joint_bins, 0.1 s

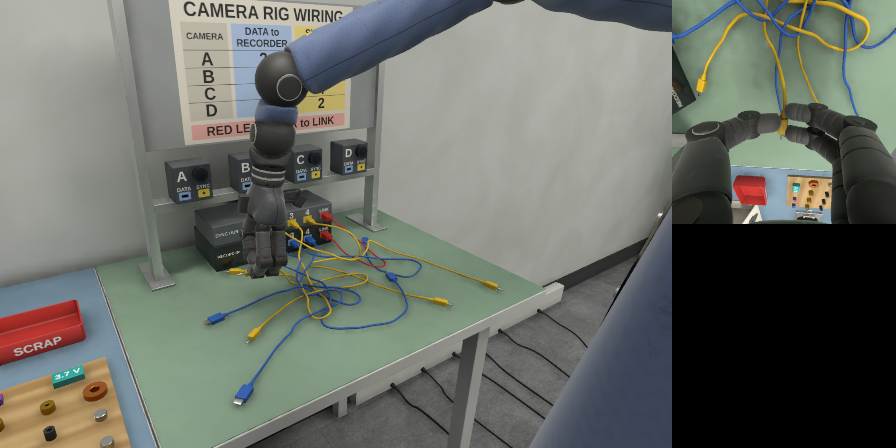R joints 104 15 -120 96 -53 9 -7, 786 56 887, 5 15 -99, -100 3 -5, 4, tips 0 -15 159, 15 10 161, -15 13 160. Torso joints 705. Base. Camera 63 336 1296, 78 -50 -38, -53 -85 2

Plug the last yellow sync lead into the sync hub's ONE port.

127 129 131 129 121 119 157 0 128 129 127 128 127 127 128 127 128 129 128 128 128
